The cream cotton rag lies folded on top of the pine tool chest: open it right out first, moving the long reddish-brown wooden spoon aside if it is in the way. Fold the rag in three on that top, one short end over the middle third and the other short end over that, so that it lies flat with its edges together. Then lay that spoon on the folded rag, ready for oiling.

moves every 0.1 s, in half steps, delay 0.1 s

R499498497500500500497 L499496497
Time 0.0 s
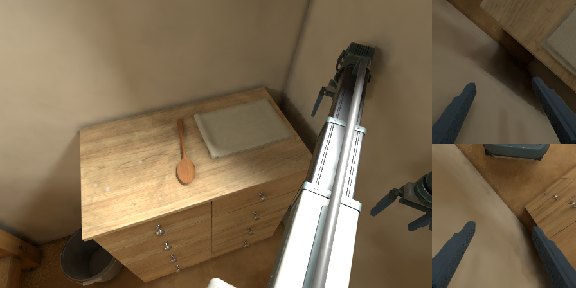C553 R617659311500600500410501543080e612596286 L600659402499600500411499545080e588596380

R493498508503506503500 L487496496500498500500
R483496524506516508491 L464496494500494500495
R473496544510530514500 L434496490500490500500
R464494564513542519493 L410496486500488500491
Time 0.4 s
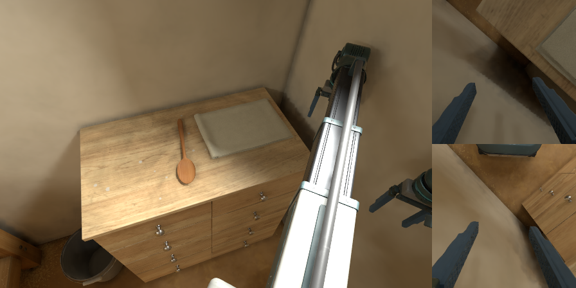C553 R615659315497600503414496551071e612596287 L595659401499600500409499542078e585596379

R458490574512548521500 L394496483500486500500
R457488578509550522494 L390496482500484500496
R459486579509552524500 L392496482502484501500
R460484581508550526494 L392496482502484501497
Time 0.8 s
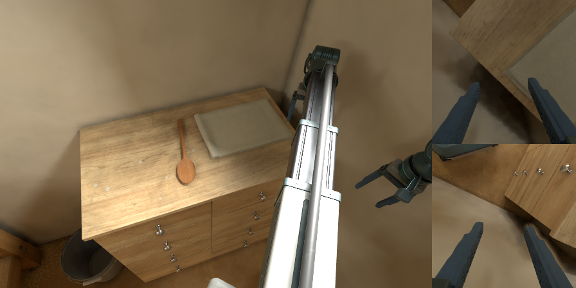C553 R606658331484598513438480576058e612596295 L573659398500600500405500532067e567596375

R460482581506550527500 L391498484500484500500
R460482581503550528493 L391498484500484500496
R459480583500548530500 L392498482500484500500
R461478584500548532494 L392496482500484500496
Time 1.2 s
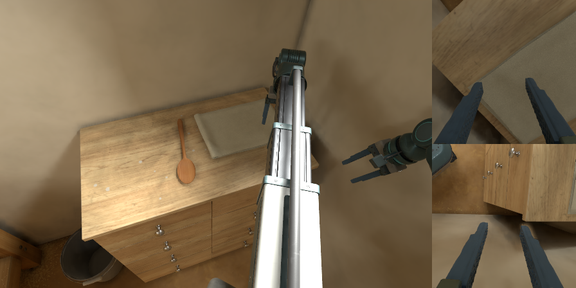C553 R597655348472593524475469592045e611596306 L550659395500600500402500521060e546596371

R463476585498548531500 L392496482500484500500
R463476585495546532496 L392496482500484500497
R463474585495544532500 L392496482499484502500
R464472587495546534500 L391496484499484502496
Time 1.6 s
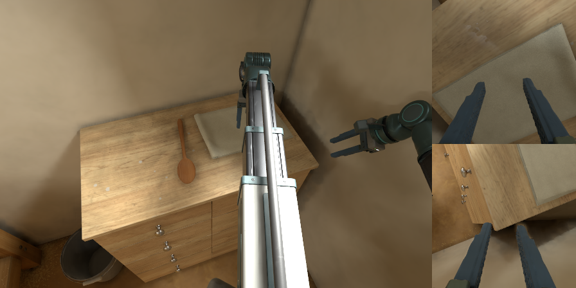C553 R589651367462586533515471594035e611597319 L527659392501600500400501509053e526597367

R464470587492544535500 L391496484499484502500
R466470588490542537500 L394496483502484501496
R465470590488542536500 L392496482502484501500
R465470590488542536500 L392496482500484500497
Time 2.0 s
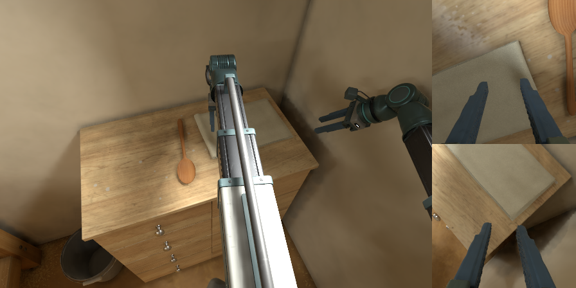C553 R581646386453578541550486585035e609597333 L504659389501600500400501497045e507597364

R471472579492530529500 L394496483499484502500
R480478565498516518500 L394496483499484502500
R488484540503506510500 L406496485499486502500
L428496488500488500500
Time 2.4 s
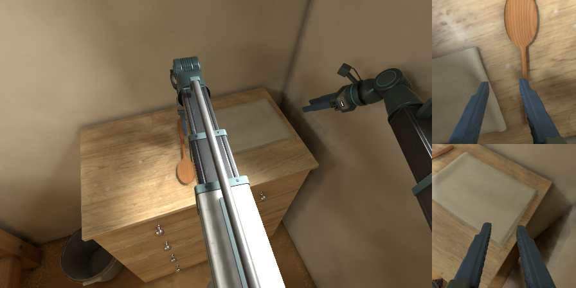C553 R575642402447571546566500575035e607597346 L481660386501600500401501485042e488597361

R501494498 L457496490
L483496494499498502503
hold
L503496499
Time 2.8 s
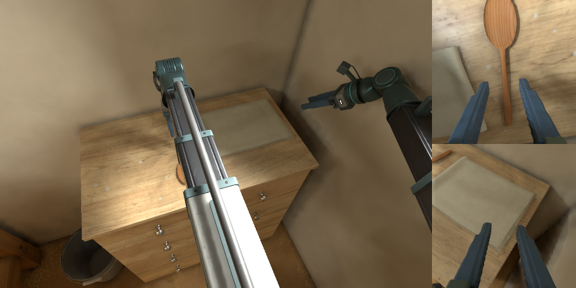C553 R575641403447571547566500575035e607597348 L473659385500600500402500481042e479597360

R501496498 L503496497502500501495
hold
hold
L501496498
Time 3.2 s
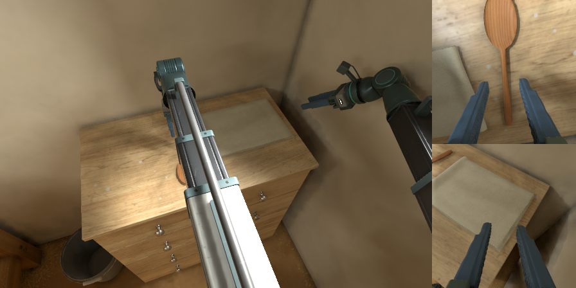C553 R575641403447570547566500575035e607597348 L474659385500600500402500481040e480597360

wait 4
L501496496
hold
hold
L501496496
hold
hold
R501504496e501508503 L501504498e499508502
R501520496e501522503 L501518498e499522502
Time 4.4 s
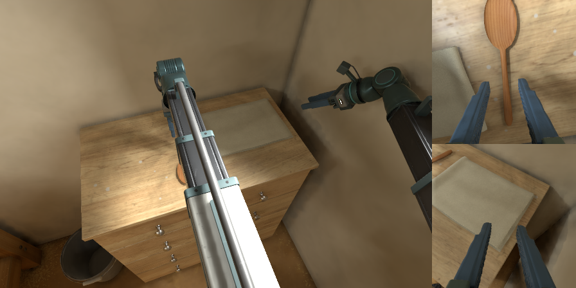C553 R575641403447570547566500575035e607597348 L474660385500600500402500481040e480597359

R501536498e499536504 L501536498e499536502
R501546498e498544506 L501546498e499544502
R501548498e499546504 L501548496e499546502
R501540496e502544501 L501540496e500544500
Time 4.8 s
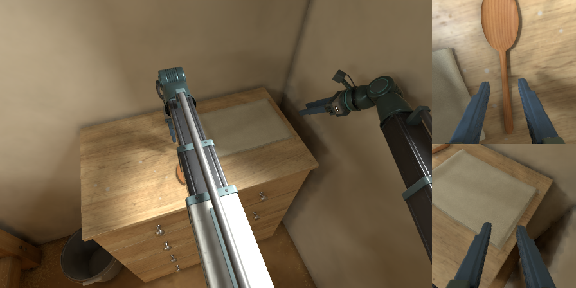C553 R575649403447571547566500575035e607603348 L474668385500600500402500481040e480603360

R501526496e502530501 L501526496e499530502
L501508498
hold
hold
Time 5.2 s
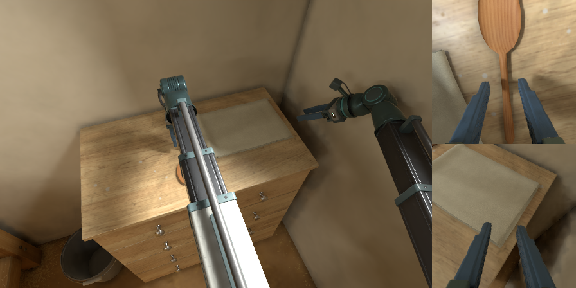C553 R575654403447571547566500575035e607610348 L474673385500600500402500481040e480610359

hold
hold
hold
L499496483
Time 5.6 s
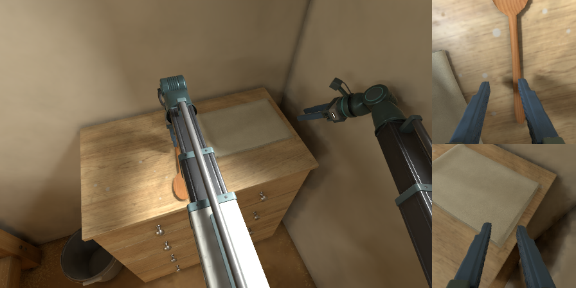C553 R575654403447571547566500575035e607610348 L474673385500600500402500481040e480610360

L496496467
L495496447500498500500
L494496437
L494496443
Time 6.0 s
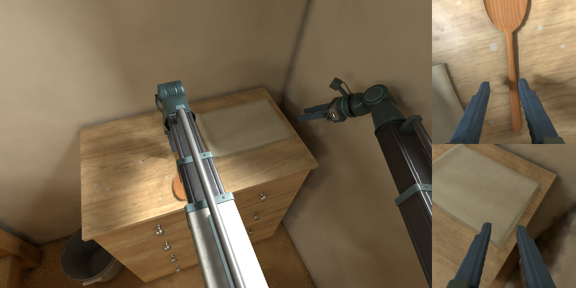C553 R575654403447571547566500575035e607610348 L473673377500600500402500481040e479610354

L495496458
L497498478
hold
L501496498
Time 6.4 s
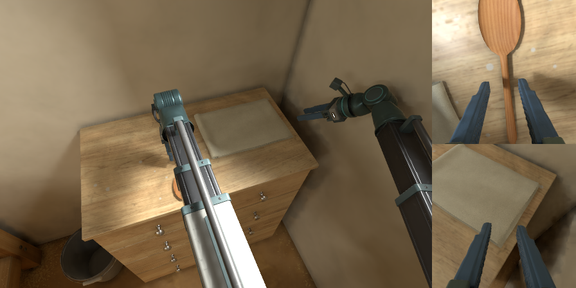C553 R575654403447570547566500575035e607610348 L472673370500600500402500481040e479610345

hold
R501498498 L501496496
R501506498e499510502 L501506496e500510500
R501522498e499526502 L501522496e500526500
R501536496e500540500 L501536498e500540500
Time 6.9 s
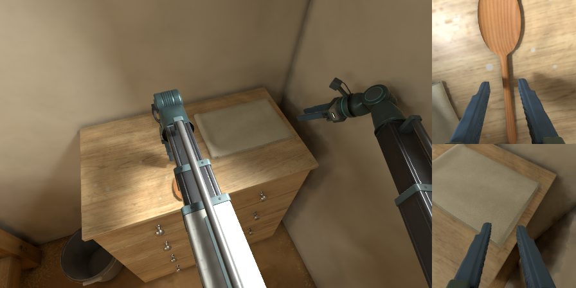C553 R575655403447571547566500575035e607611348 L472673370500600500402500481040e479611345

R501538496e500540500 L501536498e500540500
R501528496e499530502 L501526498e500530500
L501510496
hold
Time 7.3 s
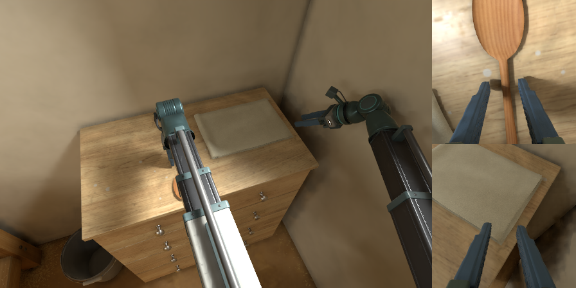C553 R575663403447571547566500575035e607618348 L472681370500600500402500481040e479618345

hold
hold
L501498498500500500460
hold
L501496498
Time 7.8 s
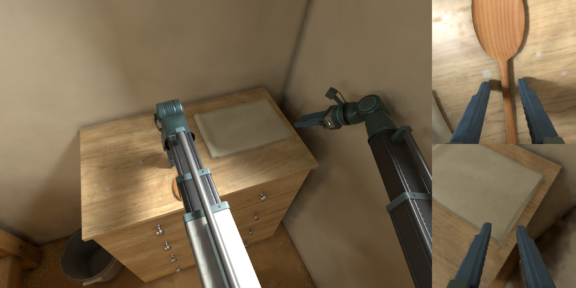C553 R575663403447571547566500575035e607618348 L472681370500600500402500481040e479618345

hold
hold
hold
hold
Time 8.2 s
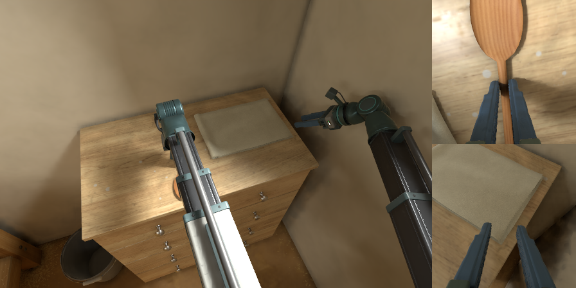C553 R575663403447570547566500575035e607619348 L472682370500600500402500481012e479619345

hold
R499494497
R499484497e499488502 L501484498e500488500
R501468498e499472502 L501468498e500472500
R501454496e502460501 L501452496e500460500
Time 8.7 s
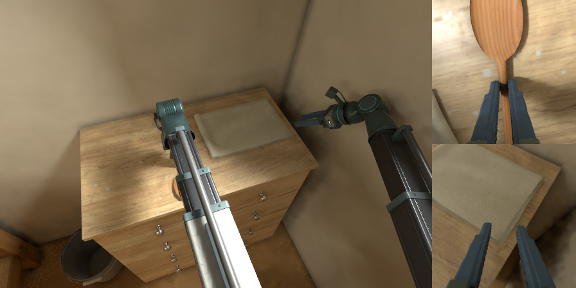C553 R575661403447570547566500575035e607618348 L472680370500600500402500481012e479618345

R501450496e502454501 L501448496e500454500
R501454496e501458503 L501452498e500458500
R501468498e501470503 L501466498e499470502
hold
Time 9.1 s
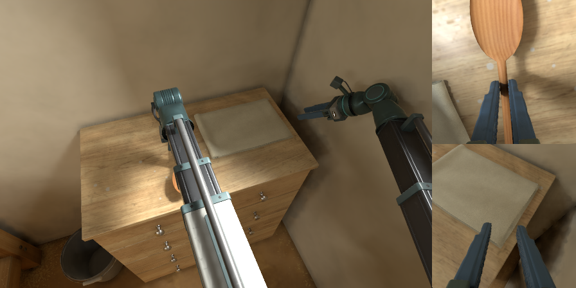C553 R575652403447571547566500575035e607609348 L472671370500600500402500481012e479609345

hold
hold
hold
L487496496
L468496495500498500500
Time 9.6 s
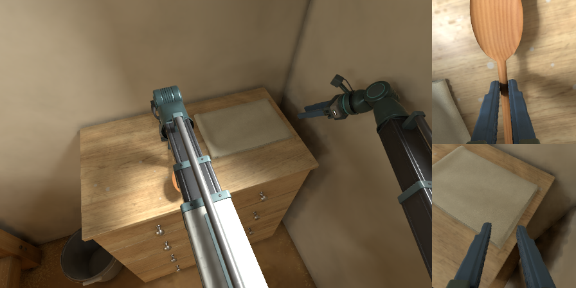C553 R575652403447571547566500575035e607607348 L472670370500600500402500481012e479607345

L437496493500496500500
L410496493500494500500
L398496491500494500500
L396496490500494500500
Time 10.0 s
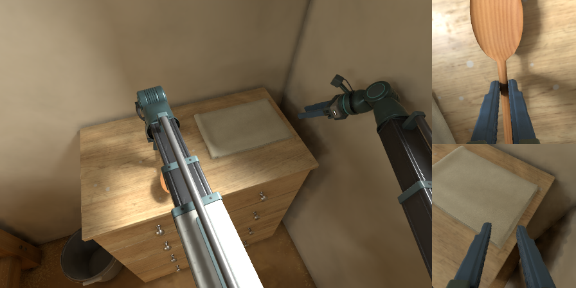C553 R575652403447571547566500575035e607607348 L459670369500600500402500478012e468607345

L396496490501494503500
L396496490501494503500
L398496491
L396496490500496500500
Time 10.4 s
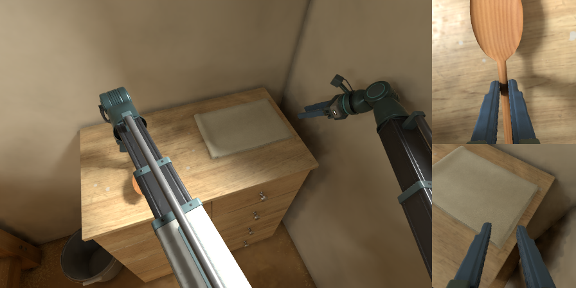C553 R575652403447571547566500575035e607607348 L437670368500600500403500474012e449607345

L396496490500494500500
L396496490499494502500
L398496491499494502500
L401496492499494502500
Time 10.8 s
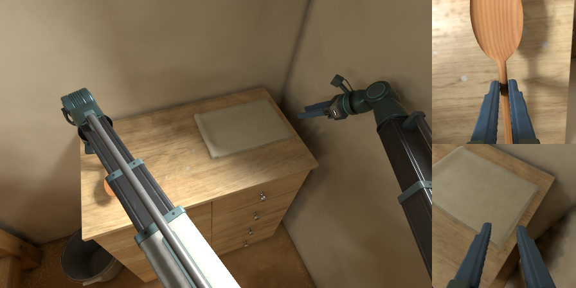C553 R575652403447571547566500575035e607607348 L415670366501600500404501470012e429607345

L424496493
L453496495502498501500
L480496495
hold
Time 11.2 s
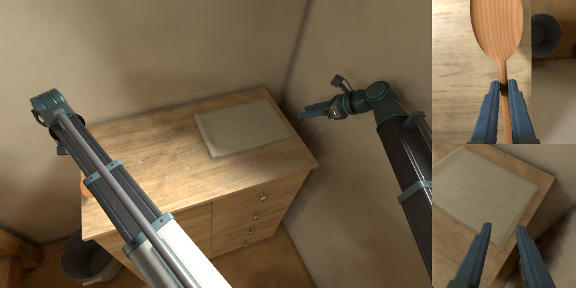C553 R575652403447571547566500575035e607607348 L399670365500600500405500468012e415607346

hold
hold
R501508498e499510502 L501506498e499510502
R501524498e499528502 L501522498e499528502
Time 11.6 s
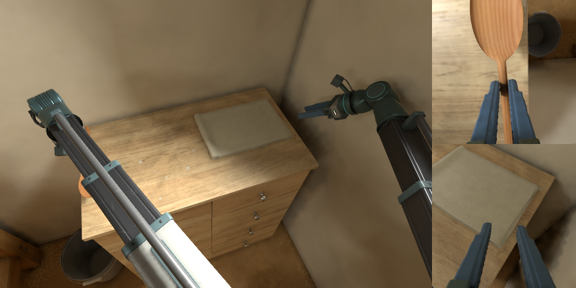C553 R575652403447571547566500575035e607607348 L398670365500600500405500467012e414607345

R501540498e499540502 L501538498e499540502
R501544496e499546502 L501544498e499546502
R501540496e500544500 L501540496e499544502
R501526496e499530502 L501526496e499530502
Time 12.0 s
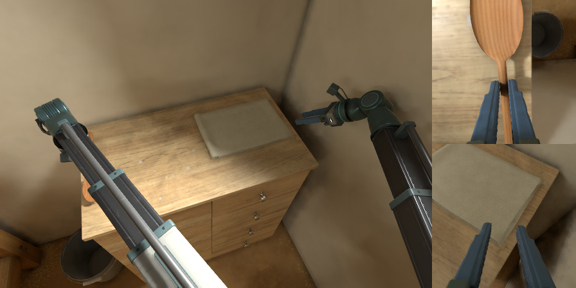C553 R575660403447571547566500575035e607615348 L398679365500600500405500467012e414615345

R501510498
hold
hold
hold
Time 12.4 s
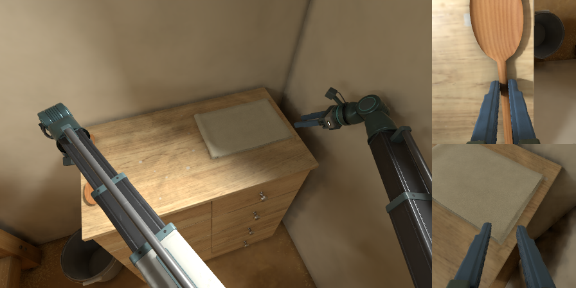C553 R575663403447571547566500575035e607619348 L398682365500600500405500467012e414619345

L501496498500500500524
hold
hold
hold
hold
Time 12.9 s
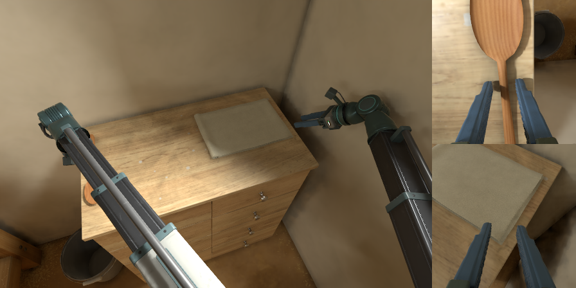C553 R575663403447571547566500575035e607619348 L398682365500600500405500467036e414619345

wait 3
R501496498500504500500 L501496498506492496500
R499496497500510500504 L501494498513482492500
R497496497500516500500 L501490496522474486500
R495496496500520500500 L501486496527468482500
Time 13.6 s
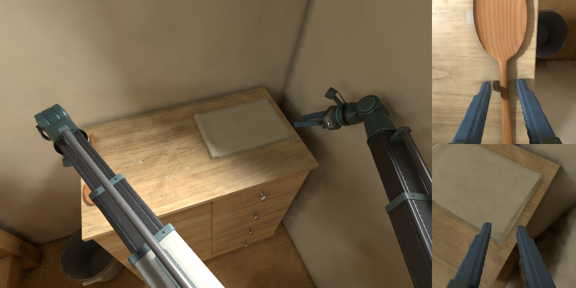C553 R575663403449571549569500573035e606619347 L398681365503600505408504462036e413619343

R494496498500522500500 L501480498531462477500
R494496498500522500500 L501476498528462474500
R496496499500522500500 L501472498526462473500
R494498498500522500500 L501468498522462472500
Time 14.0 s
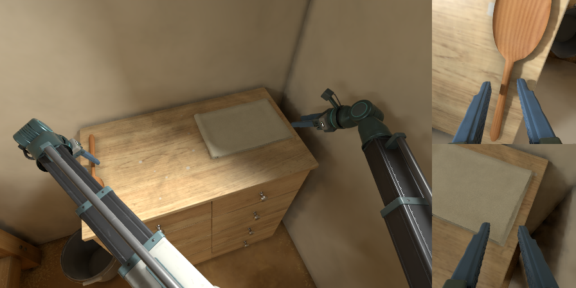C553 R574663403456571556579500561039e601619342 L398679365514595527423528443036e407619331

R494496498500522500500 L501466496518460470500
R494496500500522500505 L501466496517460470500
R494498500500520500500 L513466498513462467500
R494498498500518500504 L527466501512462466500
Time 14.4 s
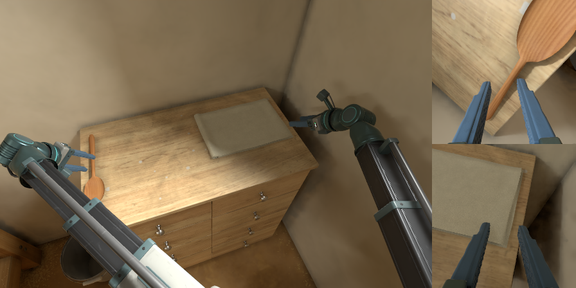C553 R572663403466571562588500548039e595618339 L398673365523586545450550429036e403618321

R492498497500514500500 L551466505508462465500
R490496499500510500500 L573464504506464464500
R492496499 L589464505505464461500
R494496500500504500500 L599468506502466463500
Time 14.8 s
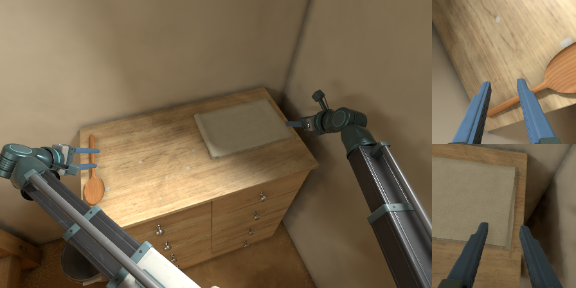C553 R570663403473571565592500538044e589619337 L408667366530576558486563424036e409619314

R492496499 L605472508498466463500
R492498499500500500504 L605476508496466463500
R492496499 L601482507491466463500
R494496498500500500505 L595486507487466464500
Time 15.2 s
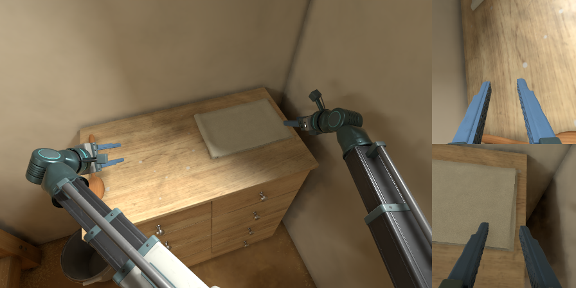C553 R568663404474571566593500537043e587619337 L429662368534568565523561424036e427619310

R494496498 L595490507486466461500
R494496498 L595490505485466463500
R496496501 L595492505485466463500
R496496499 L597492506483466463500
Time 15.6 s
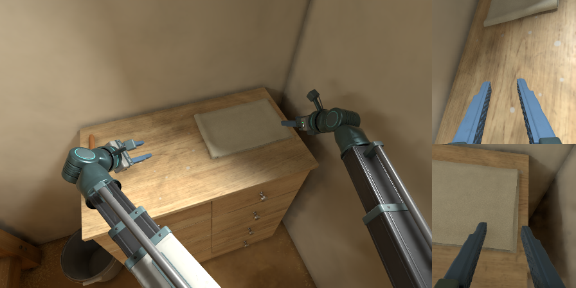C553 R567663404474571566593500537048e586619337 L449660370535566567556543429036e445619309

R496496499 L599492508483466463500
R496496499 L599492506485466463500
R496496499500504500500 L602492505484468465500
R496496499500506500500 L599494506486472468500
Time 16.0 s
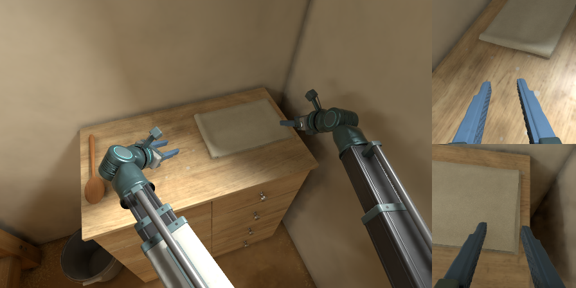C553 R566663404474571566593500537048e585619337 L470659372535565568580516443036e463619308

R497496497500506500500 L583496505490482480500
R499496497500504500500 L560496503
L532494500
R501496498500502500500
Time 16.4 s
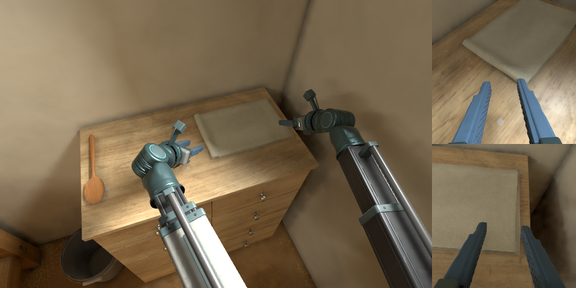C553 R565663404476571567594500533048e583619337 L487659373535565568589500454036e477619308

L501496496
hold
hold
hold
R501502498 L501500498
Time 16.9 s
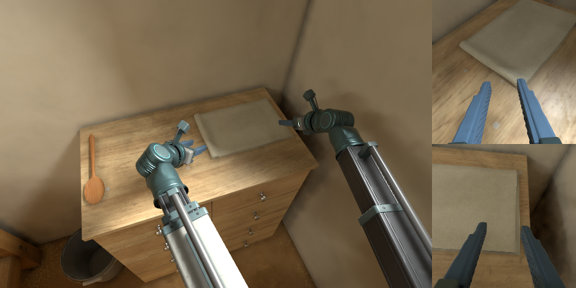C553 R565663404477570567595500532048e583619337 L489659373535564568589500454036e478619308

R501516498e500518500 L501514498e500518500
R501532498e500534500 L501530498e500534500
R501542496e500542500 L501542498e502542501
R501542496e500546500 L501542498e500546500
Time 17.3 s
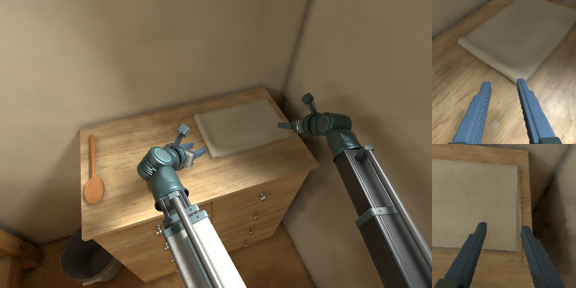C553 R565668404477571567595500532048e583622337 L489664373536564568589500454036e478622308

R501534498e500538500 L501534496e501538498
R501518498e500522500 L501518496e501522498
hold
hold
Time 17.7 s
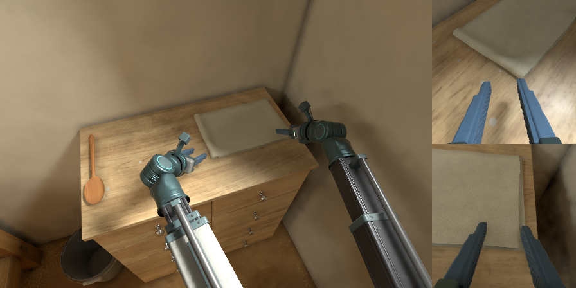C553 R565674404477571567595500532048e583630337 L489671373536564568589500454036e478630308

hold
hold
R500506494496500499500
R499512491491500497500
R497516490489500496500
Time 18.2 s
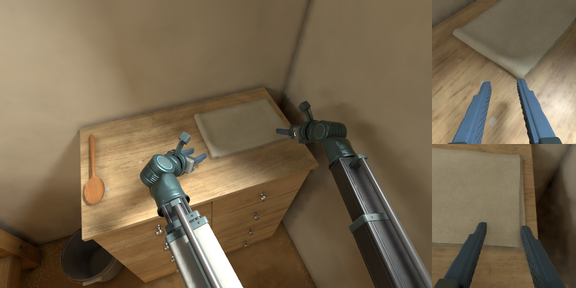C553 R565675404477572566595500532048e582630337 L489670373535564568589500454036e478630308

R498516489489500496500
R499514491489500496500
R499510496492500497500
R501506498494500498500
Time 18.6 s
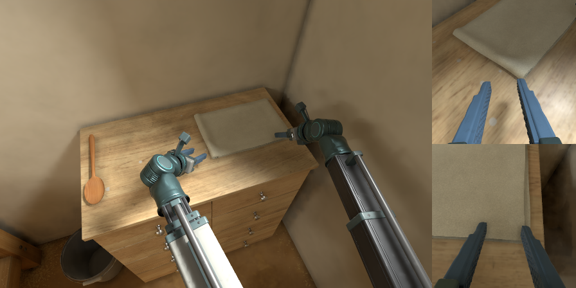C553 R564679402480578560595500532048e581630339 L489670373535564568589500454036e478630308

R501502498496500499500
R501500498
hold
hold
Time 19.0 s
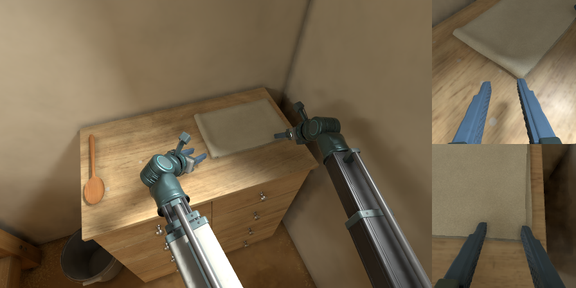C553 R564680402480580557595500532048e580630341 L489670373535564568589500454036e478630308

hold
hold
R501496496
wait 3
R503498497
R503500497498500499500
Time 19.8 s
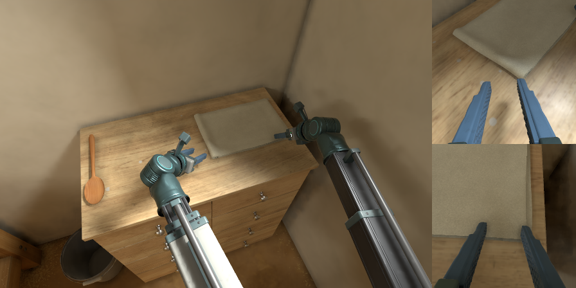C553 R564680402480580557595500532048e580630341 L489670373535564568589500454036e478630308

hold
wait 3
R501498498
R501500498498500499500
hold
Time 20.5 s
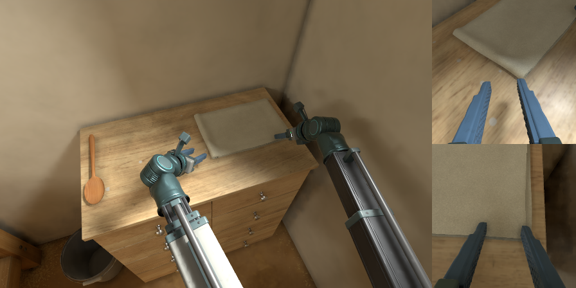C553 R564680402481580556595500532048e580630341 L489670373535564568589500454036e478630308

hold
hold
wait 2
R501498498498500499500
R501500498
